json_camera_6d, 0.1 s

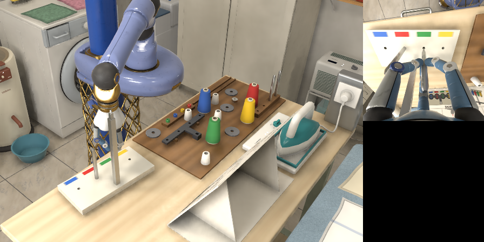R -216 80 1222, -4 81 59, 97 -12 23, 6, tips 0 -9 146, 10 6 146, -11 6 146. Base. Camera 916, 4 -80 -59
{"arm": {"position": [-0.216, 0.080, 1.222], "rotation": [-0.255, -0.580, 0.774, 0.966, -0.123, 0.226], "gripper": 0.006, "thumb": [0.000, -0.009, 0.146], "index": [0.010, 0.006, 0.146], "middle": [-0.011, 0.006, 0.146]}, "base": [0.000, 0.000, 0.000]}

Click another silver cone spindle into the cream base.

{"arm": {"position": [-0.217, 0.082, 1.227], "rotation": [-0.255, -0.580, 0.774, 0.966, -0.123, 0.226], "gripper": 0.000, "thumb": [0.000, 0.001, 0.140], "index": [-0.004, 0.000, 0.138], "middle": [0.005, -0.001, 0.137]}, "base": [0.000, 0.000, 0.000]}
